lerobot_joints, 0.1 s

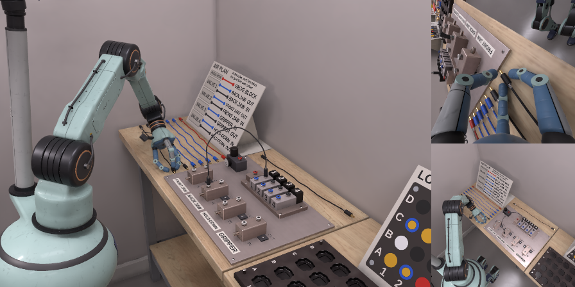R joints -39 48 88 -35 83 -21, 377 167 12, -13 -76 -64, 10 63 -77, 24, tips 0 -20 147, 17 10 147, -17 10 147. Torso joints 255. Camera -279 -1015 755, 53 73 -44, 81 -59 -2
{"j1.pos": -38.7, "j2.pos": 47.8, "j3.pos": 88.2, "j4.pos": -35.4, "j5.pos": 82.7, "j6.pos": -20.6, "grip.pos": 17, "thumb_x.pos": 0.0, "thumb_y.pos": -19.8, "thumb_z.pos": 146.6, "index_x.pos": 17.2, "index_y.pos": 9.8, "index_z.pos": 146.6, "middle_x.pos": -17.2, "middle_y.pos": 9.6, "middle_z.pos": 146.7, "t1.pos": 255.0}

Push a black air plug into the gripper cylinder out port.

{"j1.pos": -38.1, "j2.pos": 48.7, "j3.pos": 86.5, "j4.pos": -34.2, "j5.pos": 84.3, "j6.pos": -20.2, "grip.pos": 17, "thumb_x.pos": 0.0, "thumb_y.pos": -19.9, "thumb_z.pos": 146.7, "index_x.pos": 17.4, "index_y.pos": 10.2, "index_z.pos": 146.8, "middle_x.pos": -17.5, "middle_y.pos": 10.0, "middle_z.pos": 146.9, "t1.pos": 255.0}
